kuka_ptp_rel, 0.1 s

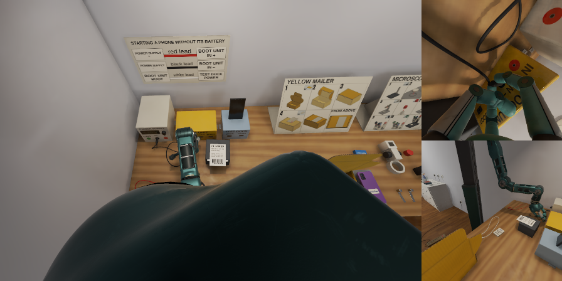R joints 32 13 78 0 -92 8, 468 -252 38, 49 -40 -78, 60 -50 63, 22, tips 0 29 103, 12 7 150, -13 7 150. Torso joints 745. Base. Head -42 62. Camera 79 -44 861, 35 -31 -88, -67 -74 0

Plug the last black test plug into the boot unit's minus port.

PTP_REL {A1 0.01, A2 0.11, A3 -0.20, A4 0.00, A5 0.06, A6 -0.01}
GRIP(30.9)
